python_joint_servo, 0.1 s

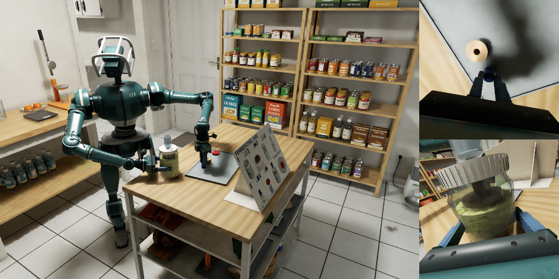R joints 68 16 -103 82 -137 -16 26, 470 169 64, 18 98 -11, 98 -18 -1, 103. L joints 90 59 -102 88 -90 78 -54, 494 360 48, 1 0 -100, 99 11 1, 23. Torso joints 345. Base. Camera 1824 -136 840, -84 34 -42, 38 93 -1
right.servo_j([1.182, 0.272, -1.797, 1.423, -2.392, -0.288, 0.458])
right.gripper.move(0.103)
left.servo_j([1.576, 1.033, -1.778, 1.542, -1.566, 1.362, -0.951])
left.gripper.move(0.023)
torso.move(0.345)
base.move(0.000, 0.000, 0.000)

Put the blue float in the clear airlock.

right.servo_j([1.180, 0.273, -1.795, 1.424, -2.391, -0.290, 0.459])
right.gripper.move(0.094)
left.servo_j([1.584, 1.036, -1.775, 1.546, -1.563, 1.373, -0.950])
left.gripper.move(0.000)
